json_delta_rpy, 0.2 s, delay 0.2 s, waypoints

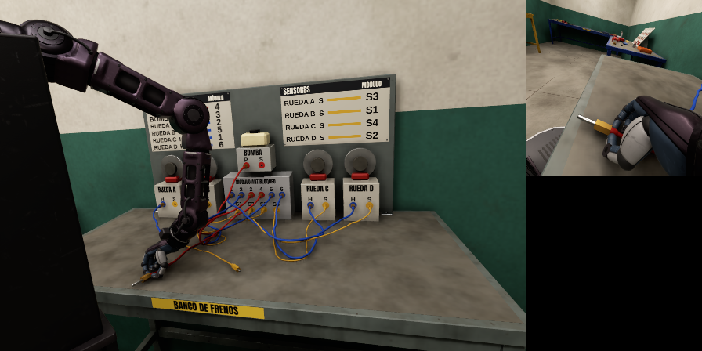R 48 -281 0, -11 43 -90, 97 24 0, 1, tips 14 28 90, 16 47 91, 5 37 60, -8 34 53, -18 33 48. Base. Camera -701 -34 423, 72 -66 -22, -68 -73 -7

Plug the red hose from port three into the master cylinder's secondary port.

{"arm": {"position": {"x": 0.1, "y": -0.4, "z": -0.4}, "rotation": {"roll": 0.3, "pitch": -0.3, "yaw": -0.3}, "grip": 0.00, "thumb": {"thumb_x": 2.0, "thumb_y": 11.5, "thumb_z": -5.8}, "index": {"index_x": 1.7, "index_y": -11.1, "index_z": -5.9}, "middle": {"middle_x": 0.0, "middle_y": 0.0, "middle_z": -3.6}, "ring": {"ring_x": 0.0, "ring_y": -0.1, "ring_z": -3.1}, "little": {"little_x": -0.2, "little_y": 0.0, "little_z": -2.6}}}
